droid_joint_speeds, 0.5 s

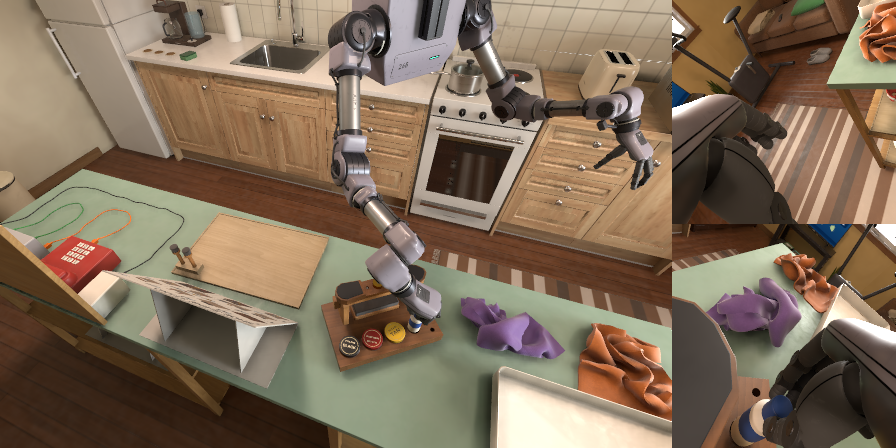R joints 28 19 66 48 -74 -55, 583 -353 122, -1 2 -100, 70 71 1, 14, tips 15 29 124, 21 59 126, 5 58 125, -12 43 56, -28 40 51. L joints 24 25 91 25 -78 0, 592 425 256, 0 0 -100, -100 0 0, 96, tips 15 12 123, 26 -105 124, 5 -106 125, -16 -106 122, -40 -102 103. Torso joints 757. Base. Camera 830 -750 892, -60 35 -72, 52 85 -1

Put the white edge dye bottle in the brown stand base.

[0.01, -0.01, -0.06, 0.00, 0.03, -0.04, 1.00, 0.000, 0.000, 0.000, 0.000, 0.000, 0.000, 0.000, 0.000, 0.000, 0.000, 0.000, 0.000, 0.000, 0.000, 0.000, 0.00, 0.00, 0.00, 0.00, 0.00, 0.00, 0.00, 0.000, 0.000, 0.000, 0.000, 0.000, 0.000, 0.000, 0.000, 0.000, 0.000, 0.000, 0.000, 0.000, 0.000, 0.000, 0.000, 0.000, 0.000, 0.000]
